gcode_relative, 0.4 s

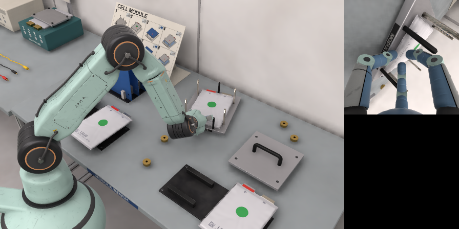R 372 -436 41, 80 -22 -56, 54 -15 83, 19, tips 0 -18 146, 15 9 147, -15 9 146. Base. Camera -670 -507 991, 74 13 -66, 16 -99 -2

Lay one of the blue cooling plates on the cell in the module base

G91 G1 X-34.0 Y9.3 Z38.1 A0.0 B0.0 C0.0 S19.2
